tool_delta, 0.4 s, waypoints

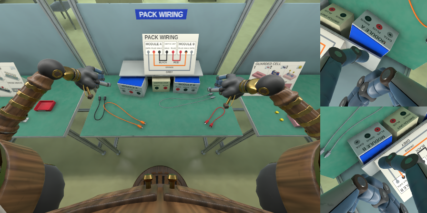R 324 537 495, -33 71 61, -22 -69 69, 0, tips 0 35 115, 25 0 179, 0 -7 140, -25 0 179. L -345 538 538, 31 79 53, -34 61 -71, 0, tips 0 -34 115, 25 0 179, 0 7 139, -25 0 179. Base. Head 0 56. Camera 878, 0 83 56, 100 0 0

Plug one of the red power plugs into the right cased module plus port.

R486493514501519488500t500499505i500500500m500492489r500500500 L538498519501501502500t500501505i500500500m500508488r500500500 B500500500
